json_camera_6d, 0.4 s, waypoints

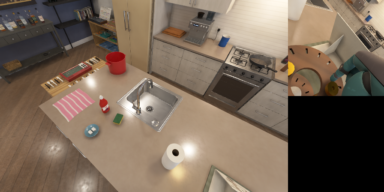R 491 704 413, -2 65 76, 22 -74 64, 11, tips 8 25 122, 22 68 124, 7 35 81, -9 30 75, -18 32 65. Base. Camera 1932, 2 -65 -76
{"arm": {"position": [0.491, 0.704, 0.413], "rotation": [-0.976, -0.178, 0.128, 0.219, -0.740, 0.636], "gripper": 0.011, "thumb": [0.008, 0.025, 0.122], "index": [0.022, 0.068, 0.124], "middle": [0.007, 0.035, 0.081], "ring": [-0.009, 0.030, 0.075], "little": [-0.018, 0.032, 0.065]}, "base": [0.000, 0.000, 0.000]}

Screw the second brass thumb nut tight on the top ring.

{"arm": {"position": [0.491, 0.704, 0.413], "rotation": [-0.976, -0.178, 0.128, 0.219, -0.740, 0.636], "gripper": 0.000, "thumb": [0.004, 0.040, 0.121], "index": [0.026, 0.053, 0.121], "middle": [0.007, 0.035, 0.081], "ring": [-0.009, 0.030, 0.074], "little": [-0.018, 0.032, 0.064]}, "base": [0.000, 0.000, 0.000]}
